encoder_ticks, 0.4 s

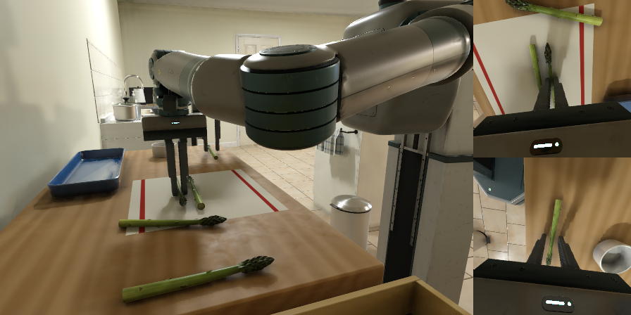R joints 82 53 -85 119 -95 91 -33, 527 -267 23, 0 0 -100, 99 14 0, 31. L joints 75 31 -74 100 79 -100 -12, 607 138 16, 0 0 -100, 98 20 0, 10. Torso joints 680. Base. Camera 539 742 235, -10 -96 -24, -99 11 -2
2980,2648,1085,3399,966,3084,1678,31,2903,2399,1202,3191,2945,914,1917,10,680,0,0,2048

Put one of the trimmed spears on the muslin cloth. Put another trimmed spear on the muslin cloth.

2980,2647,1085,3399,966,3085,1677,31,2901,2399,1201,3192,2942,916,1918,8,680,0,0,2048
